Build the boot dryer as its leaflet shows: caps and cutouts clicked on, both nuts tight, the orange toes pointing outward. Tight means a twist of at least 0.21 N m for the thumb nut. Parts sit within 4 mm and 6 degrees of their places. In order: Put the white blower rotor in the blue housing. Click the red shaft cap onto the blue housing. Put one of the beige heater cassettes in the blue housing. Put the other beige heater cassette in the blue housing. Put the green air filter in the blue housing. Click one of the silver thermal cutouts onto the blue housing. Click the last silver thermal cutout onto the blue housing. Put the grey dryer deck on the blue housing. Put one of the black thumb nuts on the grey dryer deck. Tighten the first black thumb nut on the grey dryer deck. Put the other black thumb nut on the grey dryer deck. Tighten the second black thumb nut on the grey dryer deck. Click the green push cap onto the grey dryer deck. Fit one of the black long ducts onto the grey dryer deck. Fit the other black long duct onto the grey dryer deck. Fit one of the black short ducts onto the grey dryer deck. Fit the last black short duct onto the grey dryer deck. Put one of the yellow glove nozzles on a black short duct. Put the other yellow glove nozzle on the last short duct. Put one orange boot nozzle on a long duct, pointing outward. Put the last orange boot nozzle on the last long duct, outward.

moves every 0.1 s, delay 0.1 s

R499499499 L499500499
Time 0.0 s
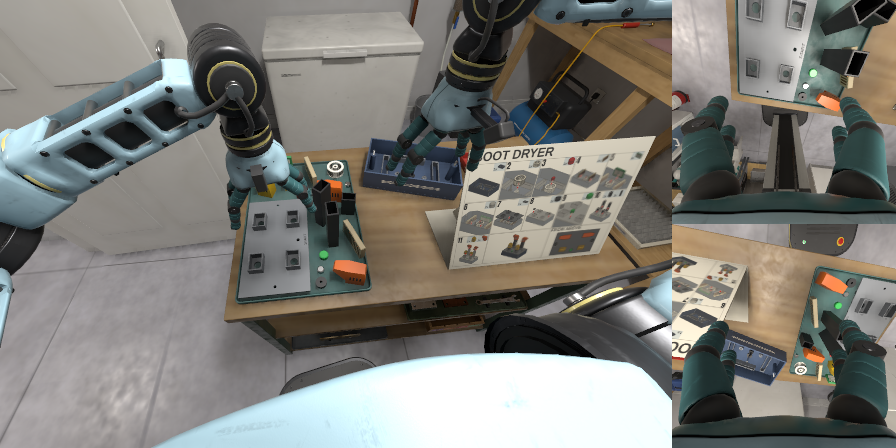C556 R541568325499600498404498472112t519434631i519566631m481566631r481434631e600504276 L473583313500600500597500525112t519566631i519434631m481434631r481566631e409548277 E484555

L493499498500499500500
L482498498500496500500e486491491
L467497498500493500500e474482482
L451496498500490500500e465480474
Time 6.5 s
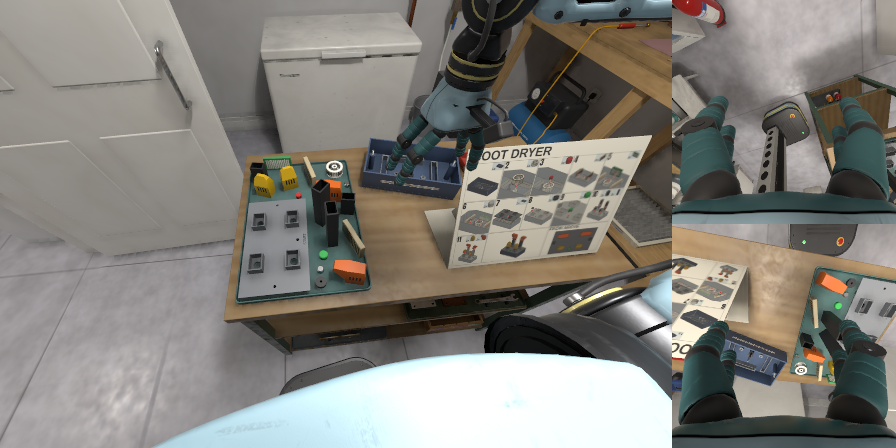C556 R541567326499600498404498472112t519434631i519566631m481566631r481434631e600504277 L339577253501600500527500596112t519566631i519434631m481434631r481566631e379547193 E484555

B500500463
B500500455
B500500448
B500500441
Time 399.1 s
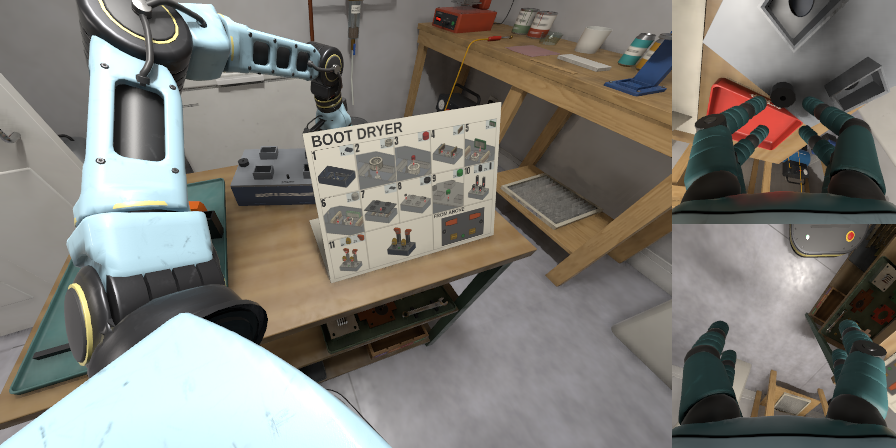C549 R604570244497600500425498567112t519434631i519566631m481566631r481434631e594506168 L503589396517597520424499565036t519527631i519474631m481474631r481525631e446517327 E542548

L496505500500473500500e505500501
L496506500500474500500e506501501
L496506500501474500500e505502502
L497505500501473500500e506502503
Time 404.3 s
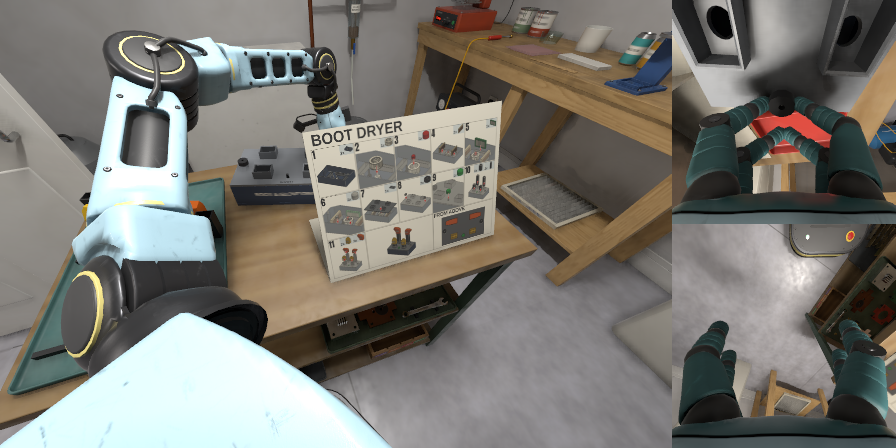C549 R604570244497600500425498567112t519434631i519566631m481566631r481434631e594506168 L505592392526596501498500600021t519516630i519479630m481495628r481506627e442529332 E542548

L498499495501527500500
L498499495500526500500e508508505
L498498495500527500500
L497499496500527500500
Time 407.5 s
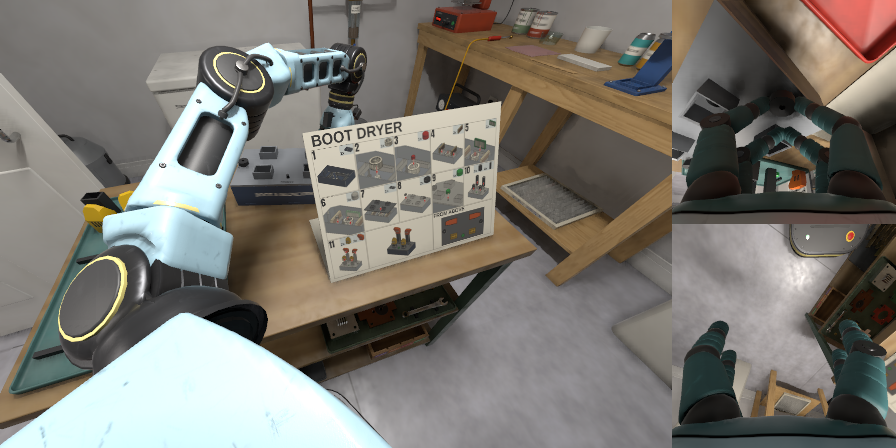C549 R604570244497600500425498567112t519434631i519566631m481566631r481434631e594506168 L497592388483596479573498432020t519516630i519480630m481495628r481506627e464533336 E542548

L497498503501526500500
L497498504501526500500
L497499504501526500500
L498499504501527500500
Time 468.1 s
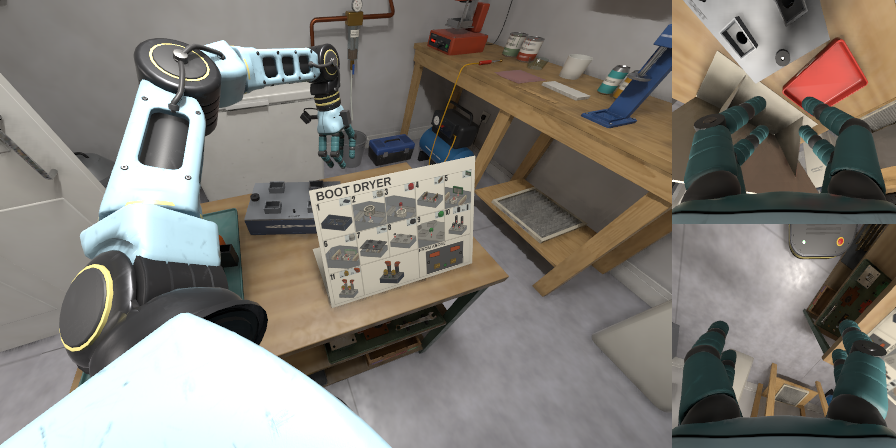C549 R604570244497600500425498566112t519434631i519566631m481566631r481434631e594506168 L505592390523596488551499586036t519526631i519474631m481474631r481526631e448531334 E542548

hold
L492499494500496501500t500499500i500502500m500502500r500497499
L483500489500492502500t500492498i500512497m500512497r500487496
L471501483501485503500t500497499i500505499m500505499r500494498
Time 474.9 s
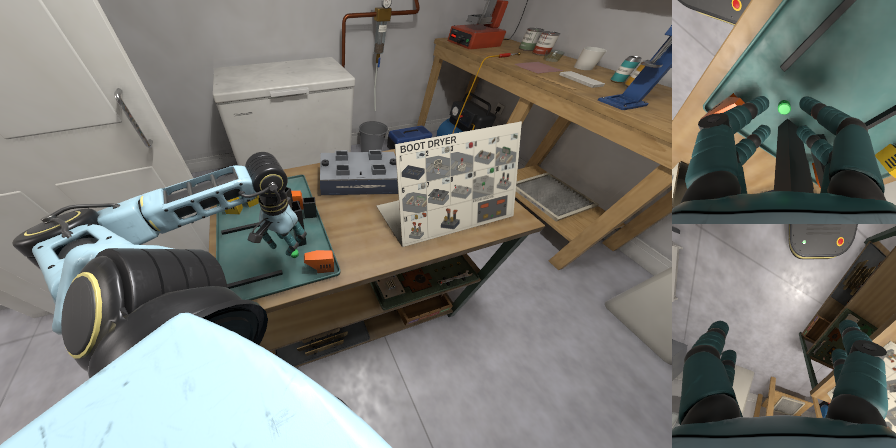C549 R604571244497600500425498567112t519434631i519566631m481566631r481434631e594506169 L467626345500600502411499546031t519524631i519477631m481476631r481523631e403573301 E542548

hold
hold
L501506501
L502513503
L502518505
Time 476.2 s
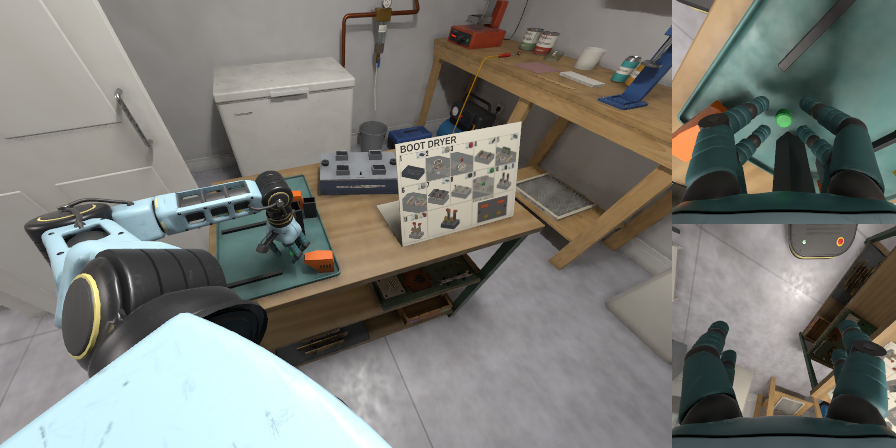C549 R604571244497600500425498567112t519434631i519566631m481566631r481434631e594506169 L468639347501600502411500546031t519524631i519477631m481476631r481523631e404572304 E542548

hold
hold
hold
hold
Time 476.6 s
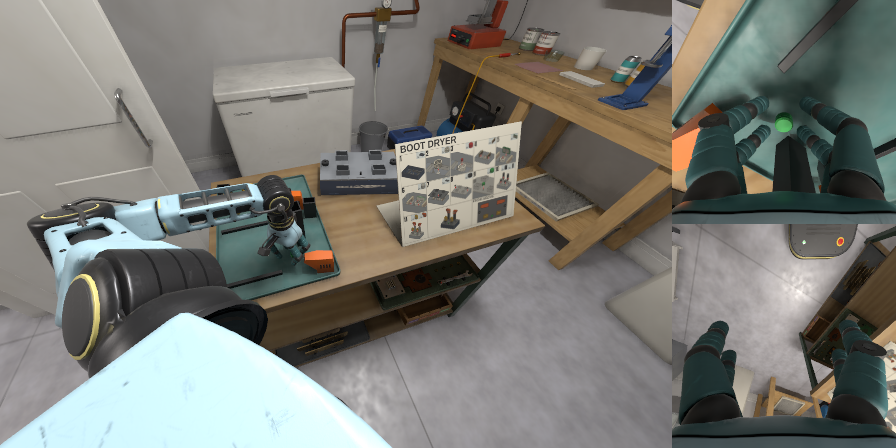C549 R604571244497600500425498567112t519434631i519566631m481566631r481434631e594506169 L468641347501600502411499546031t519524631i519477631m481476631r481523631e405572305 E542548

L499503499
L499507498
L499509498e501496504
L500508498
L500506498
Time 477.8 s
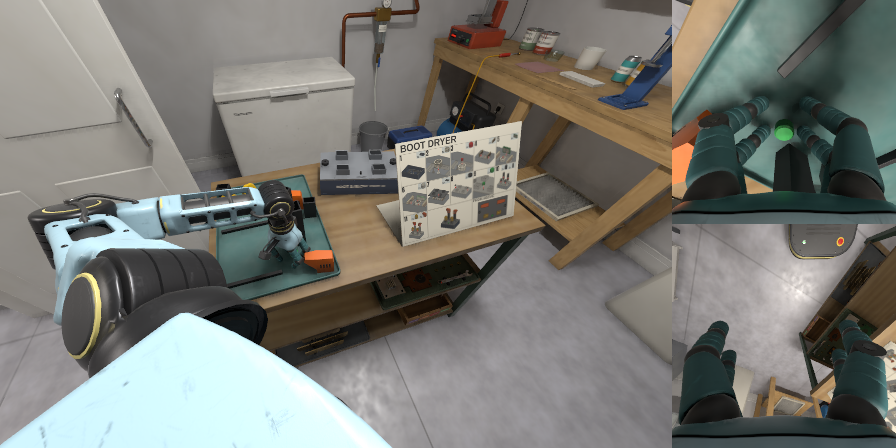C549 R604570244497600500425498567112t519434631i519566631m481566631r481434631e594506169 L468644346501600502411500546031t519524631i519477631m481476631r481523631e405571306 E542548

Lt500497499i500504499m500504499r500497499
L499500500t500494498i500509497m500509497r500492498
Lt500495500i500505500m500505500r500496500
Lt500496501i500503501m500504501r500497501
Lt500497501i500501501m500497501r500503501
L499499499t500500499m500502499r500498499
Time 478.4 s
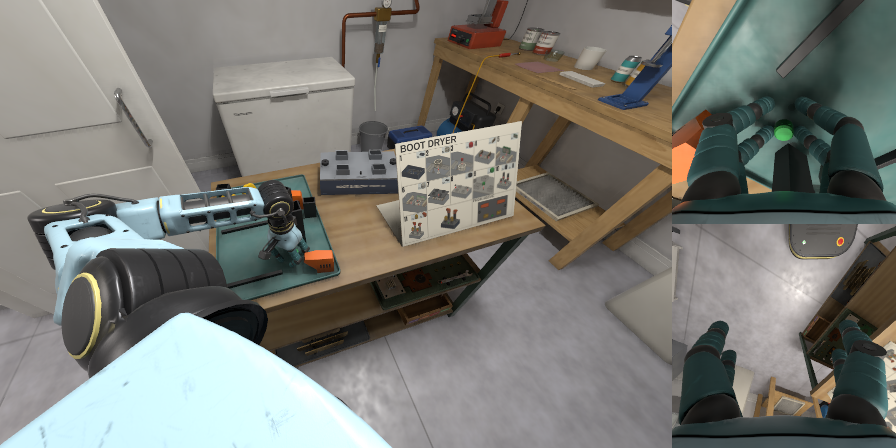C549 R604570244497600500425498567112t519434631i519566631m481566631r481434631e594506169 L468644347501600502411500546019t519518631i519482631m481481631r481519631e405571306 E542548

Lt500497498i500507497m500507497r500492497
Lt500493497i500512496m500514496r500486496
Lt500493498
hold
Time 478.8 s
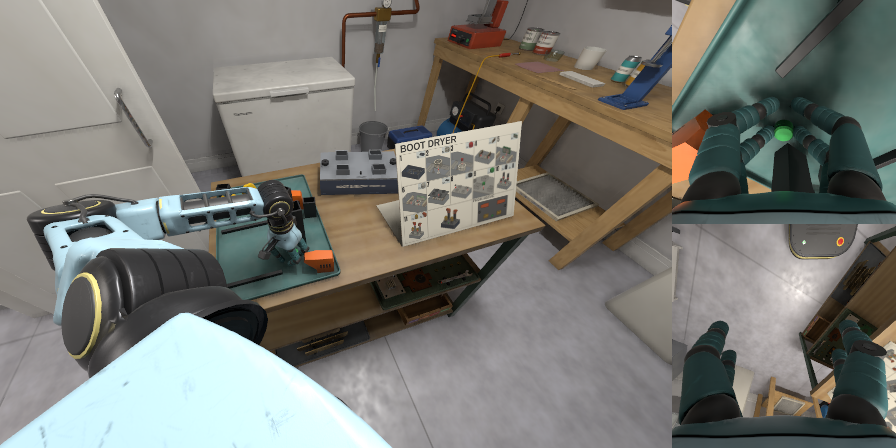C549 R604570244497600500425498567112t519434631i519566631m481566631r481434631e594506169 L468644347501600502411500546007t519513629i519490628m481482630r481518630e405571305 E542548

Li500503499
Lt500506503i500490504m500501501r500499501
Lt500506503r500498501
Lm500502500
hold
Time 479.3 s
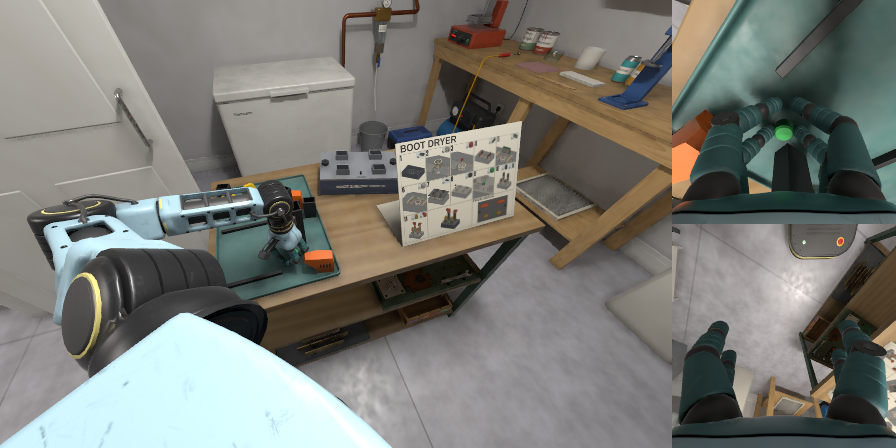C549 R604570244497600500425498567112t519434631i519566631m481566631r481434631e594506169 L468644347501600502411500546010t519514630i519488630m481482632r481519632e404571305 E542548

Lm500504499r500496499
hold
Lr500495499
Lm500504499
Lm500505498r500495498
Lr500494498
L500497499m500506498
L500493499r500494498
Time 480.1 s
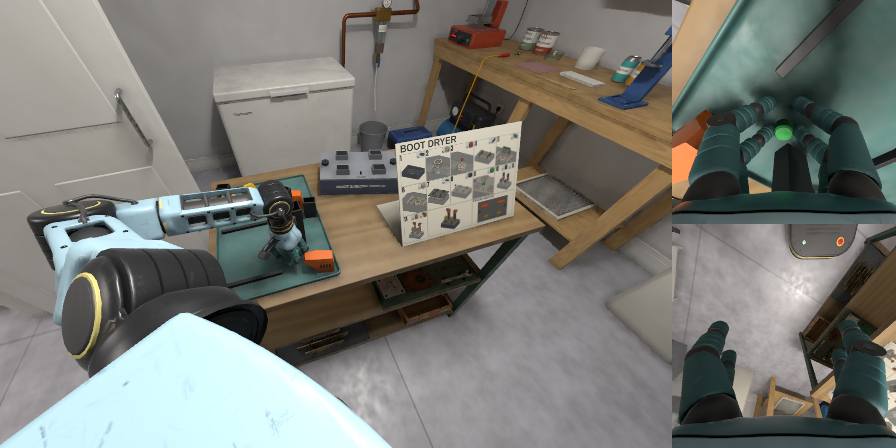C549 R604570244497600500425498567112t519434631i519566631m481566631r481434631e594506169 L468644347501600502411499546016t519516631i519484631m481482632r481518632e404571305 E542548

L499487499
L499481498m500507498
L497471498500499500500r500493498
L495462497500497500500r500493497
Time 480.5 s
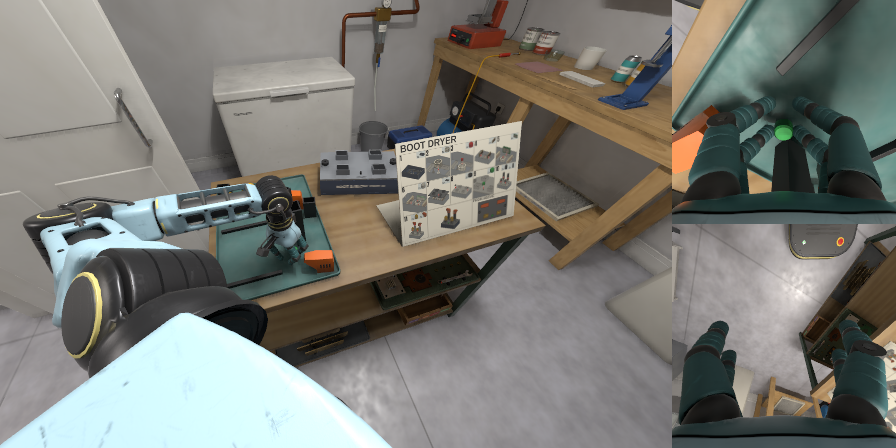C549 R604570244497600500425498567112t519434631i519566631m481566631r481434631e594506169 L468640346501600502411500547016t519516631i519484631m481482632r481518632e404572304 E542548

L494455497500495500500m500508498
L493452497500494500500
L493452498500493500500r500492497
L492453499500491501500m500509497
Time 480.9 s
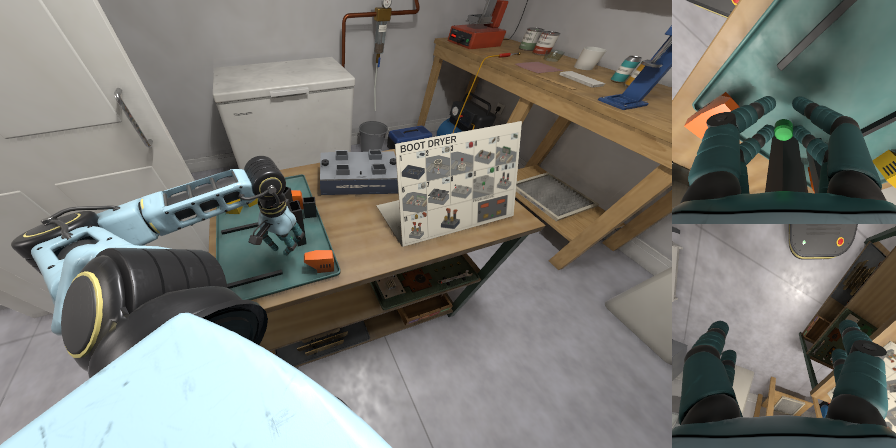C549 R604570244497600500425498567112t519434631i519566631m481566631r481434631e594506169 L466627346501600503409500542016t519516631i519484631m481482632r481518631e403574301 E542548

L489455503499488501500
L486457507499485501500
L483458512499483500500
L482460516500481500500m500510497r500491498e502493508
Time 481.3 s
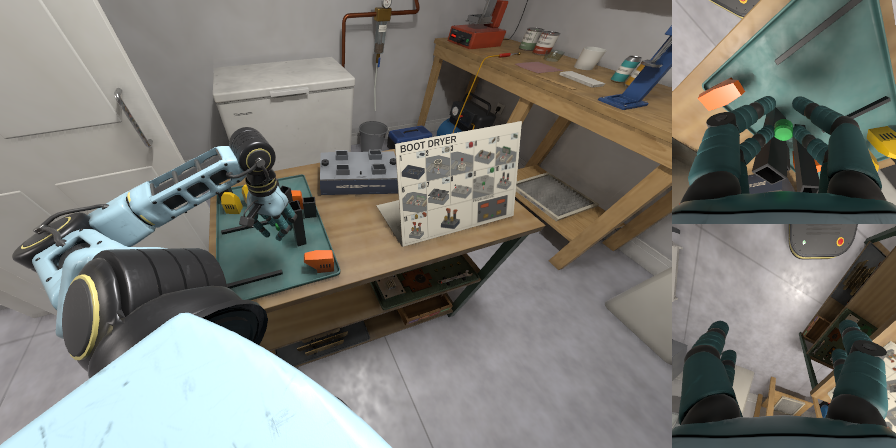C549 R604570244497600500425498567112t519434631i519566631m481566631r481434631e594506169 L463613347500600502405500530016t519516631i519484631m481482632r481518631e403575300 E542548

L484465523500479500500
L486471528500479501500
L490478527499482501500m500510496r500490497
L493485523499486501500
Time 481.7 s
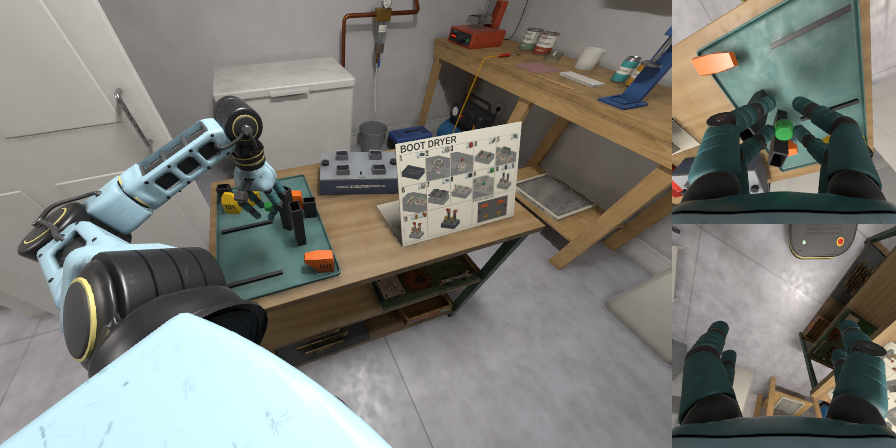C549 R604570244497600500425498567112t519434631i519566631m481566631r481434631e594506169 L458602355500600502400500509016t519516631i519484631m481483631r481518632e404573303 E542548

L496491514
Lm500510496r500489496
L499497501501498500500m500511496
hold
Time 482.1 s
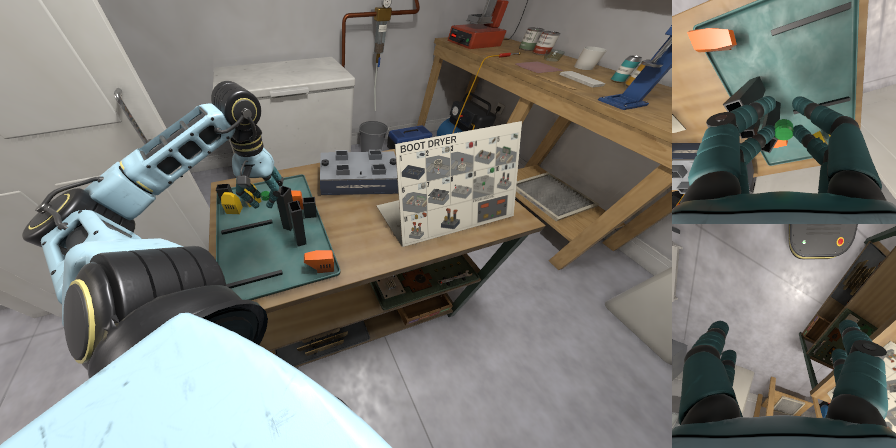C549 R604570244497600500425498567112t519434631i519566631m481566631r481434631e594506169 L456600359499600500400499500016t519516631i519484631m481483631r481518632e405569307 E542548

Lr500488496
hold
hold
B505500500
B514499500
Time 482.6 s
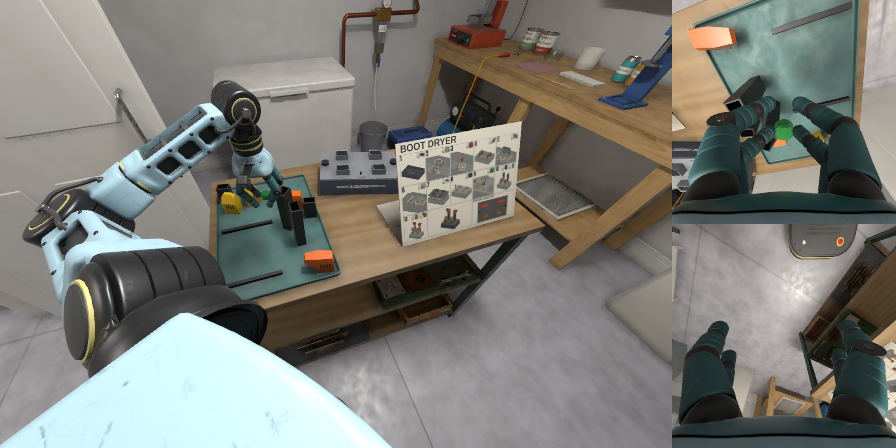C549 R604570244497600500425498567112t519434631i519566631m481566631r481434631e594506169 L456599359500600501400500499016t519516631i519484631m481483631r481518632e405569307 E542548

Lm500512497r500487496 B525498500
L503501502r500487495 B535496500
Lm500512496 B543496499
Lm500513496r500487495 B550495499
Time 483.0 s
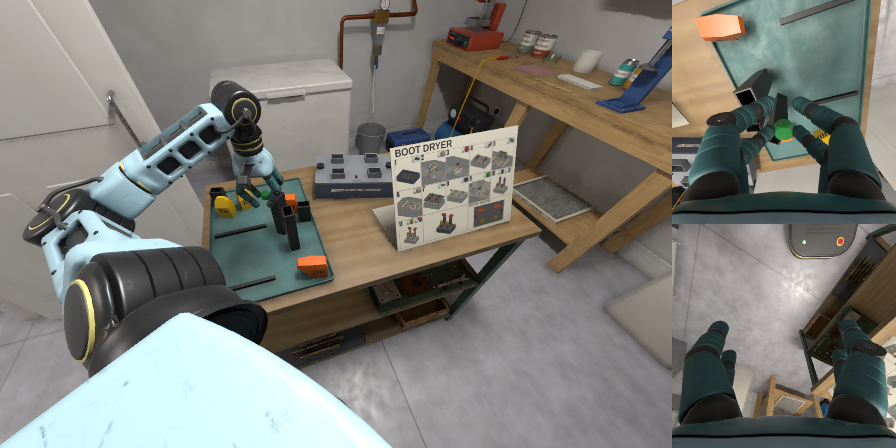C548 R605570244498600500425498567112t519434631i519566631m481566631r481434631e595506170 L457599360500600502400500499016t519516631i519484631m481482632r481517631e406570308 E542548

B555495499
Lm500513495r500487495 B559494500
Lm500514495 B561495499
B561495499
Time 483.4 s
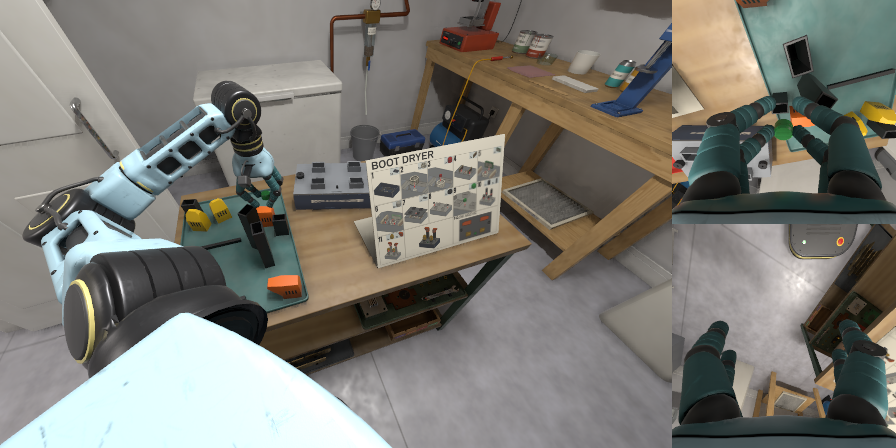C549 R604570244498600500425498567112t519434631i519566631m481566631r481434631e595506169 L456600359500600501400500499016t519516631i519484631m481482632r481517631e405569307 E542548

B559495499
Lr500486495 B555495500
Lm500514494 B549495500
Lm500515494 B541496500
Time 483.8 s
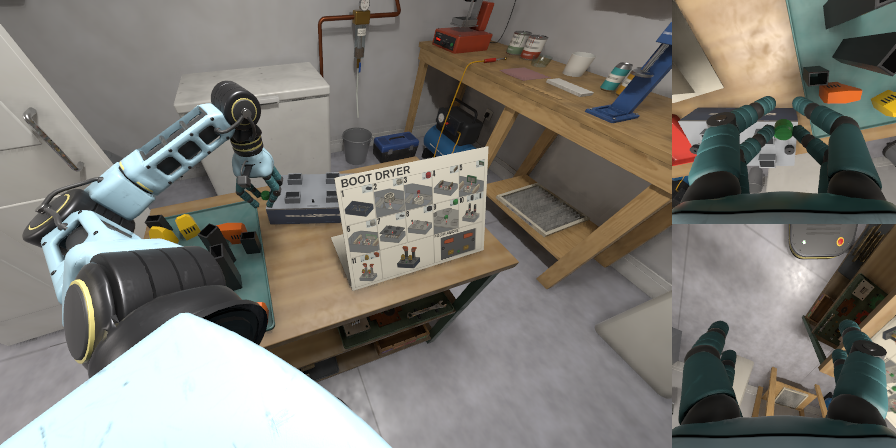C549 R604571244497600500425498567112t519434631i519566631m481566631r481434631e594506168 L456600359499600501400499499016t519516631i519484631m481482632r481517631e404569306 E542548

B533497499
B523498499
Lm500515494 B513499500
hold
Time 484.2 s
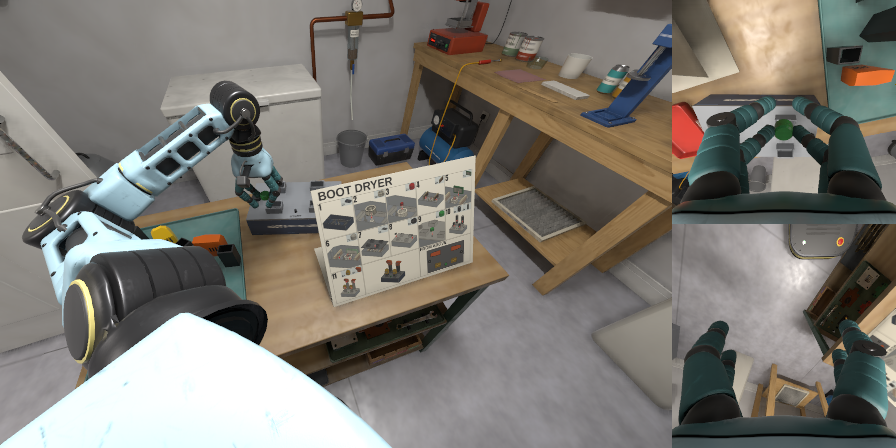C549 R604570244497600500425498566112t519434631i519566631m481566631r481434631e594506168 L456600359499600501400499499016t519516631i519484631m481483631r481517631e405570307 E542548

Lr500485494
Lm500516494
hold
hold
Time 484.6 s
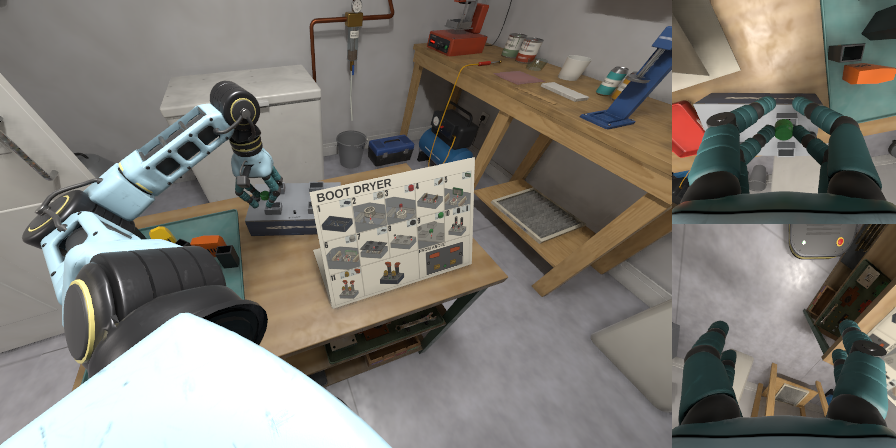C549 R604570244498600500425498567112t519434631i519566631m481566631r481434631e595506169 L456599359500600501400500499016t519516631i519484631m481483631r481517631e405570307 E542548

hold
Lm500516493
Lr500484494
hold
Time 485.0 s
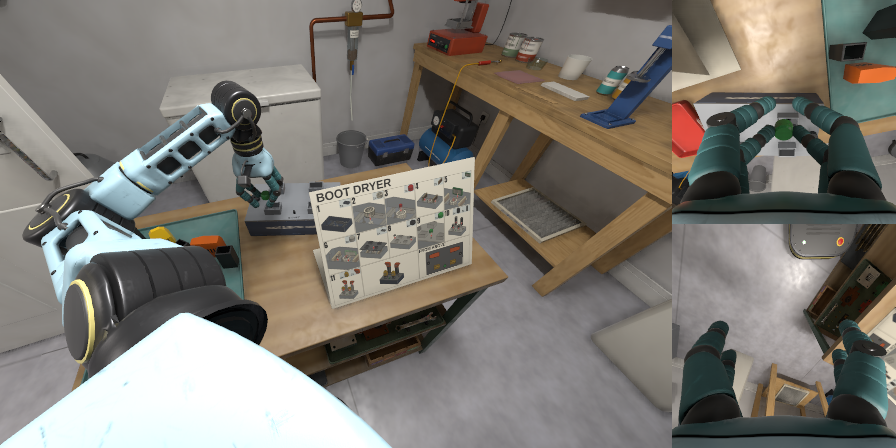C549 R604570244497600500425498567112t519434631i519566631m481566631r481434631e594506169 L456600359499600501400499499016t519516631i519484631m481483631r481517631e405569307 E542548

hold
Lm500517494
hold
Lm500517493r500483493
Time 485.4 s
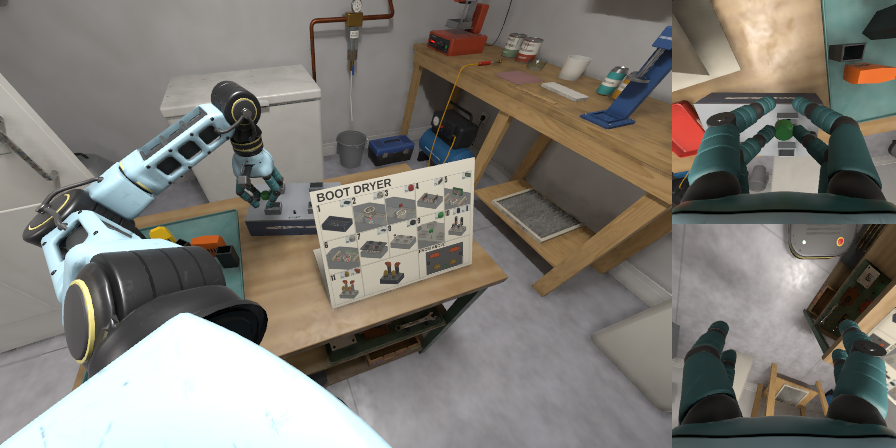C549 R604570244497600500425498567112t519434631i519566631m481566631r481434631e594506169 L456600359500600501400500499016t519516631i519484631m481483631r481517631e405569307 E542548

L500500499
L503502502
L508506506
L514511513
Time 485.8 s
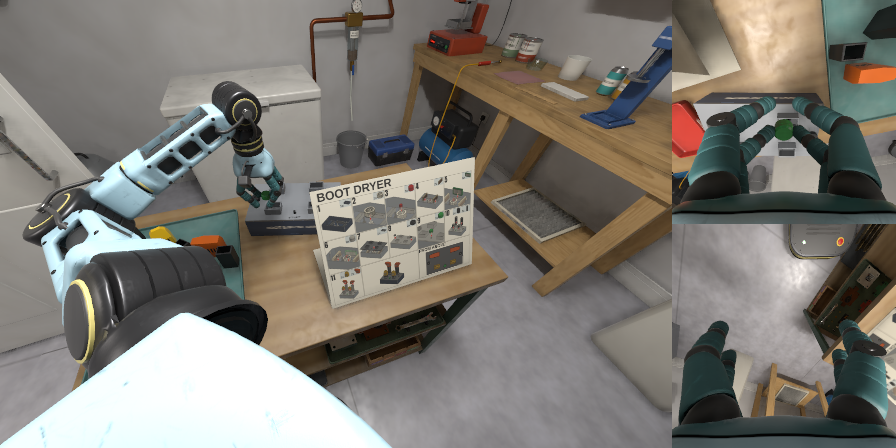C549 R604570244498600500425498567112t519434631i519566631m481566631r481434631e594506169 L457600360499600501400499499016t519516631i519484631m481483631r481517631e405569307 E542548

L520516518m500518493
L523519521
L523521521r500482493
L520523519
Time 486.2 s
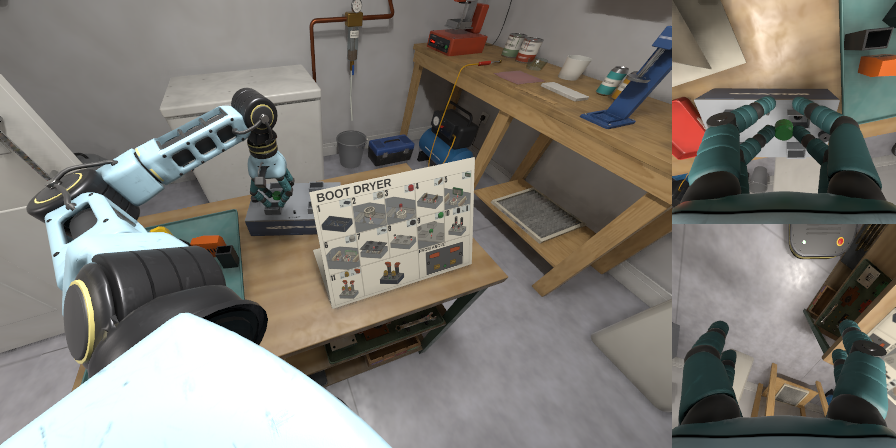C549 R604570244498600500425498567112t519434631i519566631m481566631r481434631e594506169 L463605365499600500400499499016t519516631i519484631m481483631r481517631e407564312 E542548

L517525515
L513529511
L509530506
L505527503r500482492
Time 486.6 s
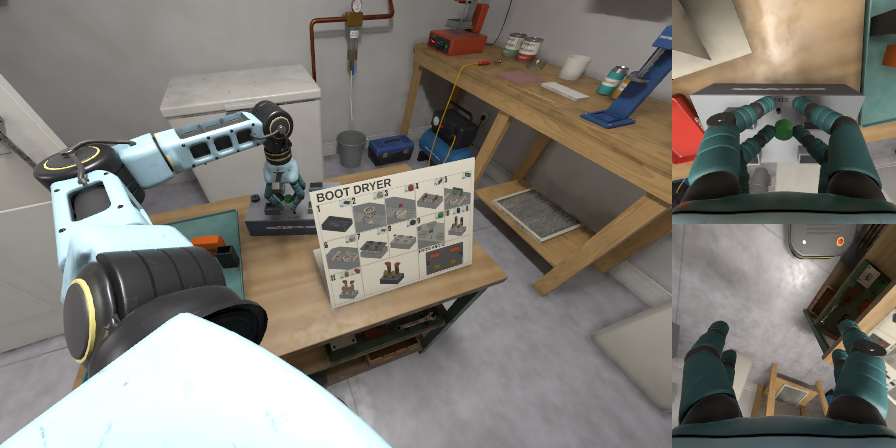C549 R604570244498600500425498567112t519434631i519566631m481566631r481434631e594506169 L468614370499600500400499499016t519516631i519484631m481483631r481517631e411557318 E542548

L503521500m500519493
L502513499r500481492
hold
hold
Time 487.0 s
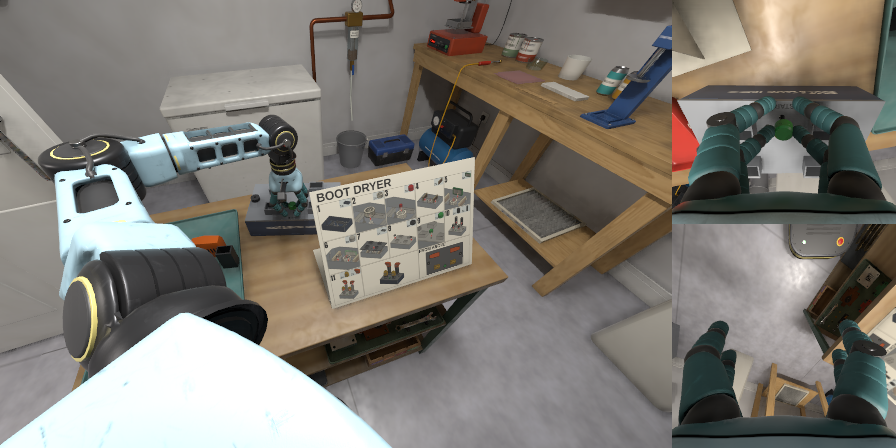C549 R604570244498600500425498567112t519434631i519566631m481566631r481434631e594506168 L469620371499600501400499499016t519516631i519484631m481483631r481517631e413555319 E542548

hold
Lm500520492
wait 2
L501502501r500481492
L501504502500499500500
L501507502m500520491
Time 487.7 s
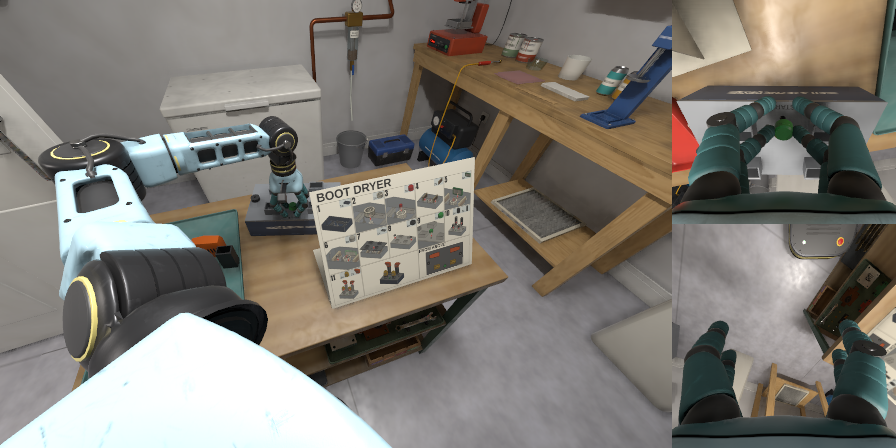C549 R604570244497600500425498567112t519434631i519566631m481566631r481434631e594506169 L469621371500600501400500499016t519516631i519484631m481483631r481517631e413555319 E542548

L501507501
Lm500521491
L500502499
Lr500480492
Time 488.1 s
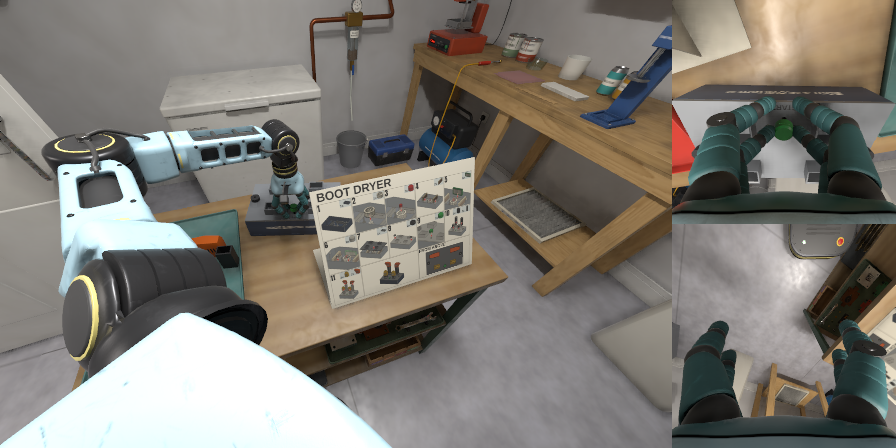C549 R604570244497600500425498567112t519434631i519566631m481566631r481434631e594506168 L470623372499600501400499498016t519516631i519484631m481483631r481517631e414553321 E542548

hold
hold
L500500498
L500502498
L500503498m500521491
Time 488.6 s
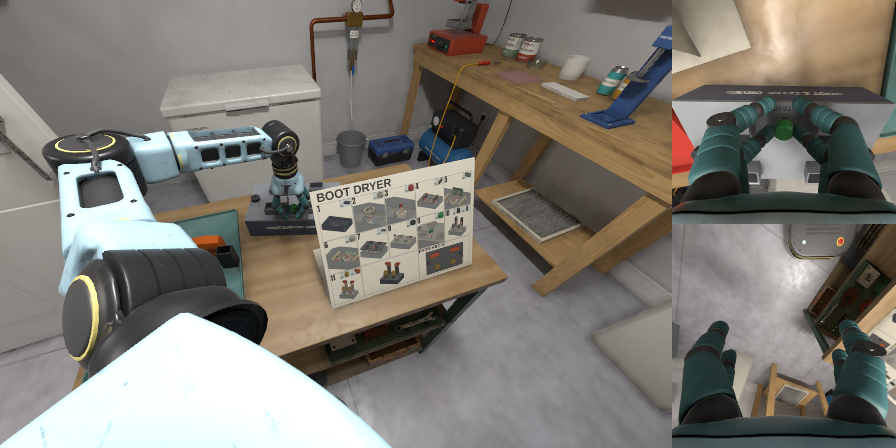C549 R604570244497600500425498567112t519434631i519566631m481566631r481434631e594506169 L470623372499600501400499498016t519516631i519484631m481483631r481517631e414553321 E542548

L499504498
L499504498
L499504498
hold
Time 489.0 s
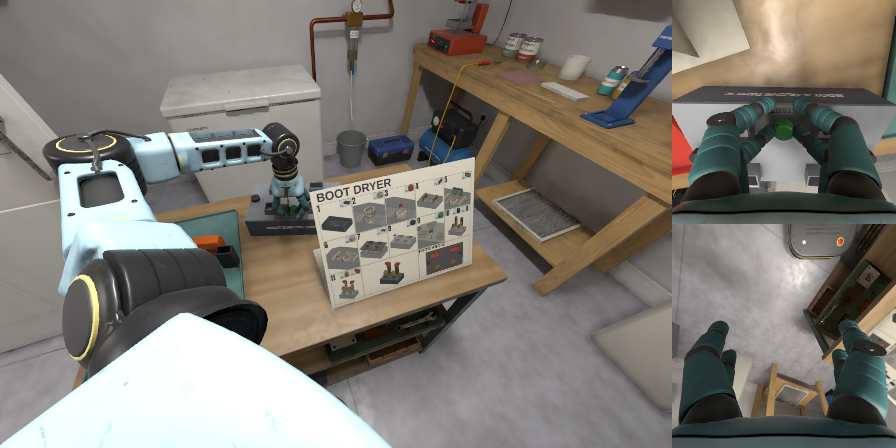C549 R604570244497600500425498567112t519434631i519566631m481566631r481434631e594506169 L469625372499600501400499498016t519516631i519484631m481483631r481517631e414553321 E542548

Lm500522490r500479491
L500500499
hold
hold
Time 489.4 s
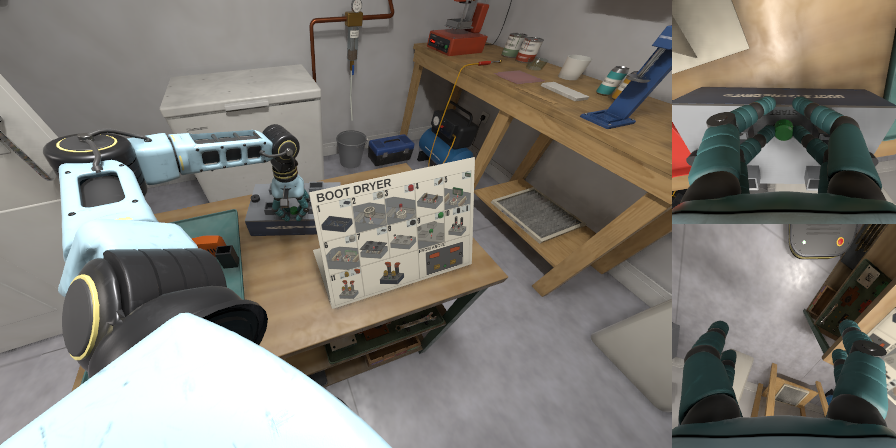C549 R604570244497600500425498567112t519434631i519566631m481566631r481434631e594506168 L469625372499600501400499498016t519516631i519484631m481483631r481517631e414553321 E542548

hold
Lt500495500i500506500m500507498r500494498
Lm500502500r500498500
Lt500495500m500501500r500499500
Lt500497498i500506497m500509497r500491497
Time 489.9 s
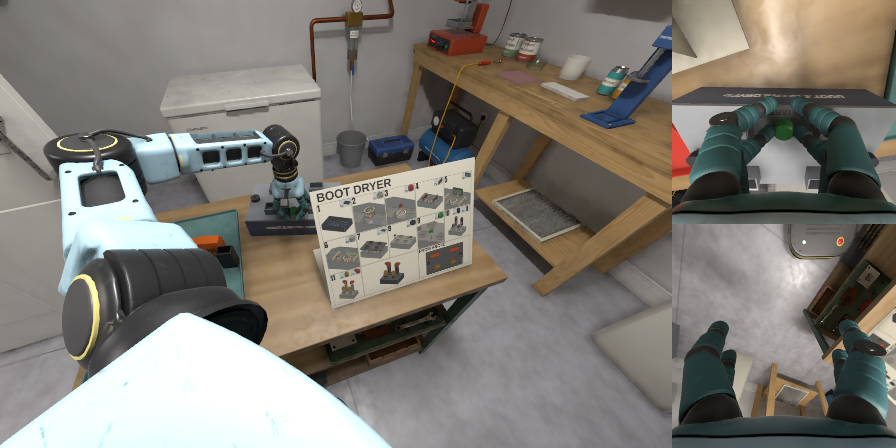C549 R604570244497600500425498567112t519434631i519566631m481566631r481434631e594506169 L469626372499600501400499498012t519514631i519486631m481483631r481518631e414553321 E542548

Lt500491495i500515492m500520492r500479492
Lt500485491i500524485m500530484r500470484
Lt500486492i500522486m500532483r500468483
L500499499m500532482r500468482
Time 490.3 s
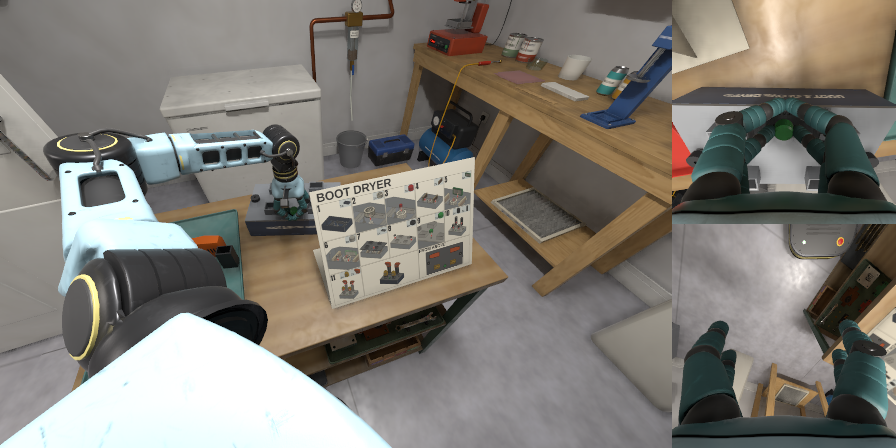C549 R604570244497600500425498567112t519434631i519566631m481566631r481434631e594506169 L469626372499600501400499498000t519507628i519496628m481483631r481517631e414553321 E542548

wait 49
L499500499
L499501499
L500502499
L500502498
L500502498
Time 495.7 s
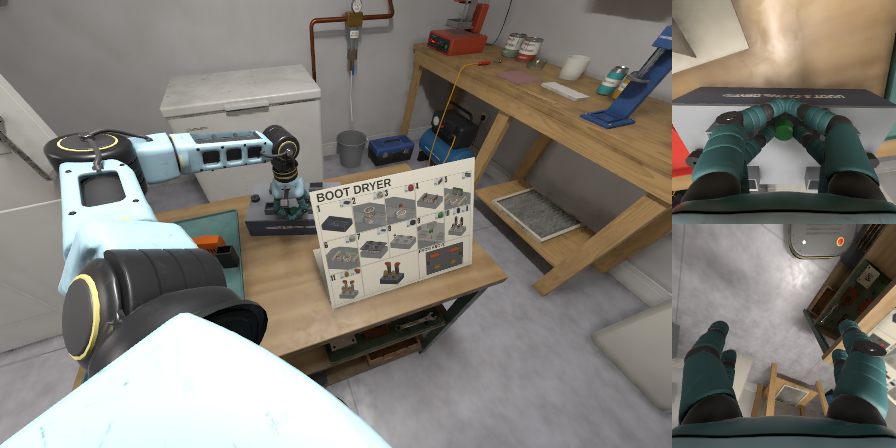C549 R604570244497600500425498567112t519434631i519566631m481566631r481434631e594506169 L469626372500600501400500498000t519506628i519496627m481483631r481517631e414553321 E542548

L500503499
hold
hold
hold
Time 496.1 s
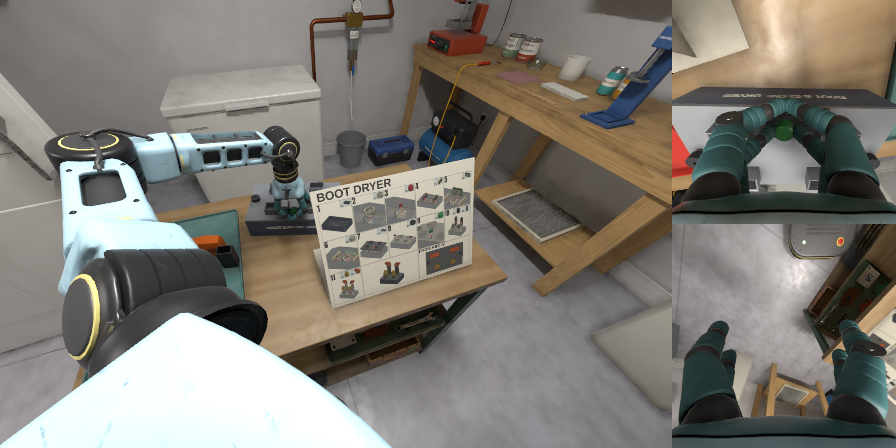C549 R604570244497600500425498567112t519434631i519566631m481566631r481434631e594506169 L470626372500600502400500498000t519506628i519496627m481484631r481517631e414553321 E542548

hold
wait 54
L499503498
L499504498
L499505498
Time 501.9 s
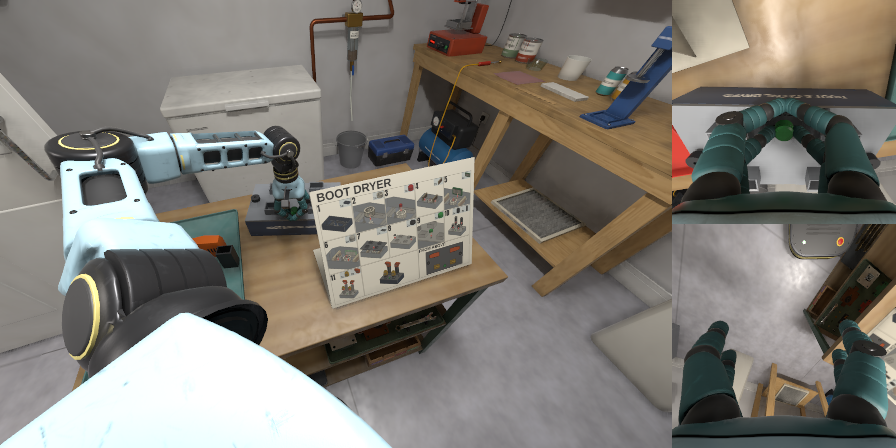C549 R604570244497600500425498567112t519434631i519566631m481566631r481434631e594506169 L470626372499600502400500498000t519506628i519496627m481484631r481517631e415553322 E542548

L499505499
L499505499
Lm500531483
hold
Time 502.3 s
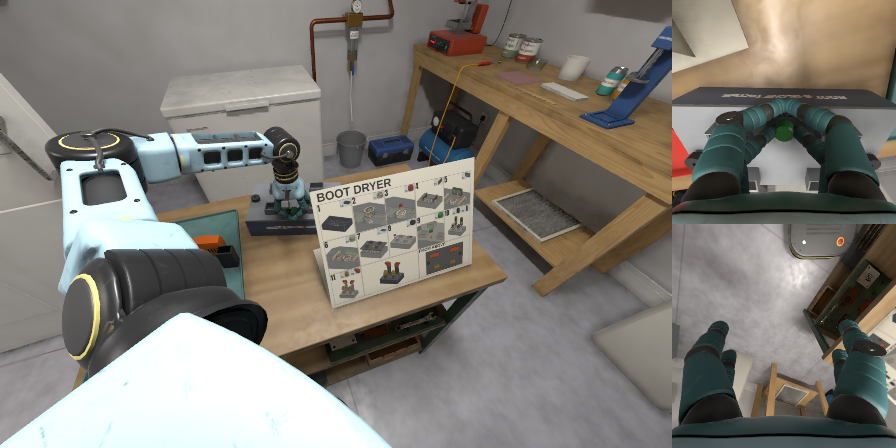C548 R604571244497600500425498567112t519434631i519566631m481566631r481434631e594506169 L470627372499600502400500498000t519506628i519496627m481484631r481517631e415553322 E542548

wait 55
L500503499
L500501499
L500500499
L500499499
L500498499
L500497499
L500497499
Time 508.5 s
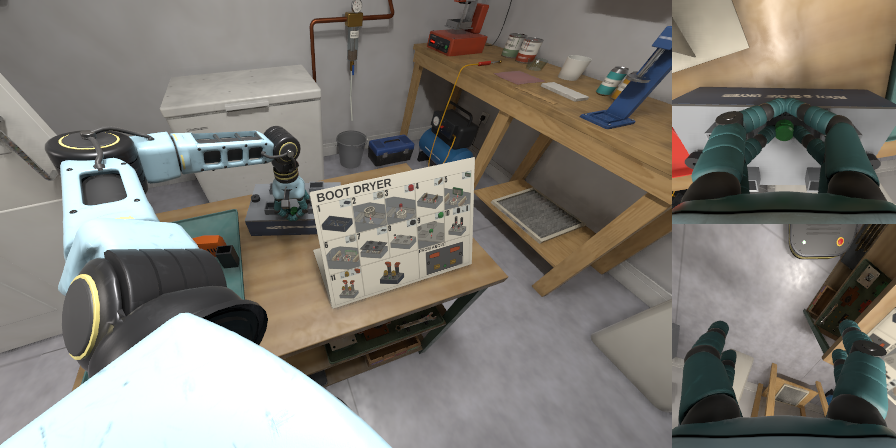C549 R604570244497600500425498567112t519434631i519566631m481566631r481434631e594506169 L470626372499600501400499498000t519506628i519496627m481484631r481517631e415553321 E542548

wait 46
L500498498
hold
hold
hold
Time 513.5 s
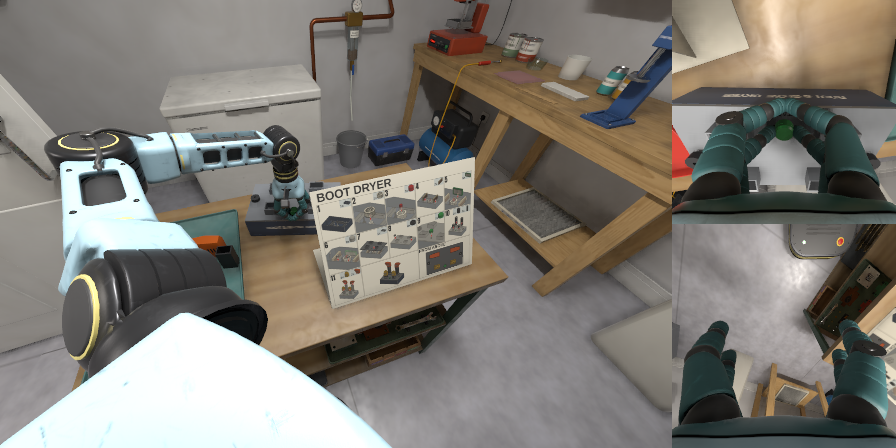C549 R604570244497600500425498567112t519434631i519566631m481566631r481434631e594506168 L470626372499600501400499498000t519506628i519496627m481484631r481517631e414553321 E542548

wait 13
Lt500489494i500517489m500530484r500469484
Lt500498498i500507496m500519491r500480491
Lt500509502i500490502m500503498r500496498
Lt500515503i500482504m500495500r500504500
Lt500513503m500494500r500505500
L500499499m500494500r500505500
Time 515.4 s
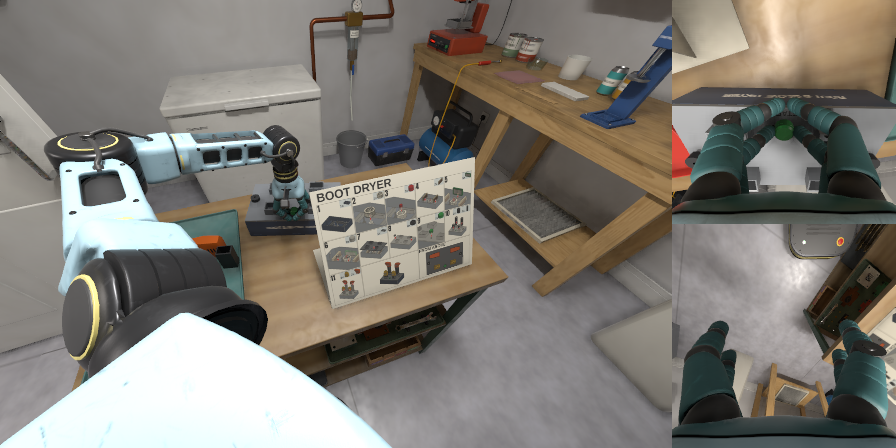C549 R604570244498600500425498567112t519434631i519566631m481566631r481434631e594506168 L470626372499600501400499498007t519514629i519490628m481482631r481519631e414553321 E542548

Lm500497500r500503500
Lr500501500
Lm500501500r500499500
hold
hold
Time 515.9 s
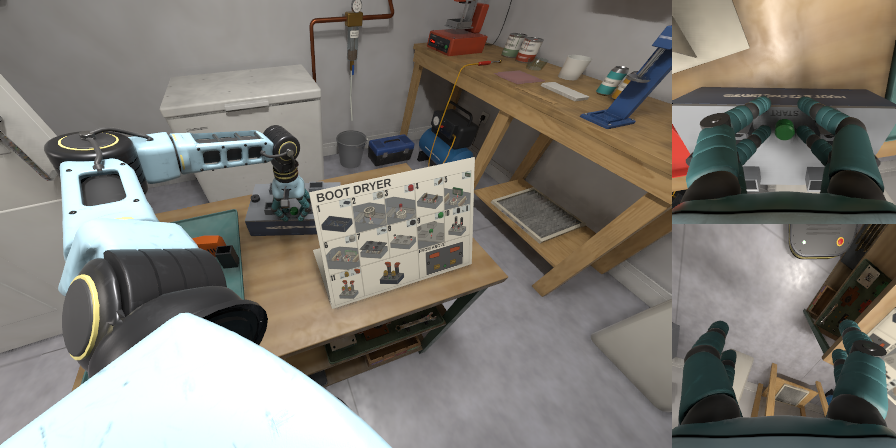C549 R604570244497600500425498567112t519434631i519566631m481566631r481434631e594506169 L470626372499600501400500498027t519522631i519478631m481478631r481522631e414553321 E542548

hold
R500498499 L500498498
R500494499e500494501 L500493499e500494500
R500486499e500486501 L500485499e500486500
R500476498e500478500 L500475499e500479500
R500469498e499473500 L500468499e499474499
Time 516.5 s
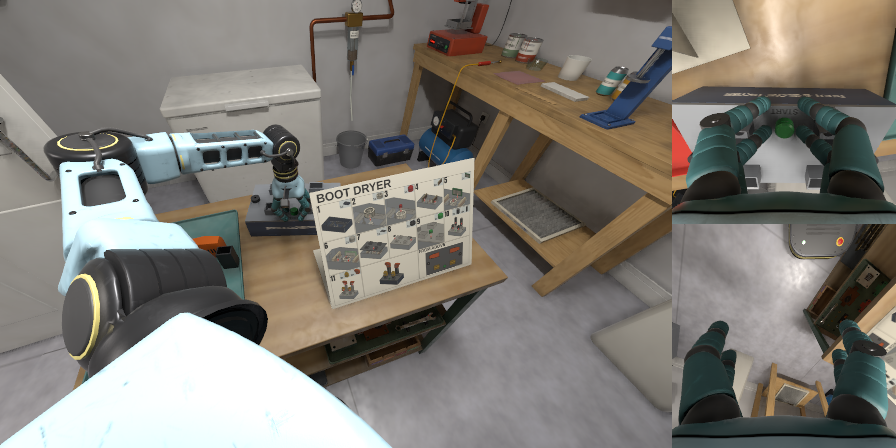C549 R604570244497600500425498567112t519434631i519566631m481566631r481434631e594506169 L470626372499600501400499498027t519522631i519478631m481478631r481522631e414553321 E542548

R499467498e499471500 L500467498e499473499
R499469498e500471501 L500469498e500472500
R499470499e500471501 L500470499e500471500
R500472499e501472501 L499472499e501471501
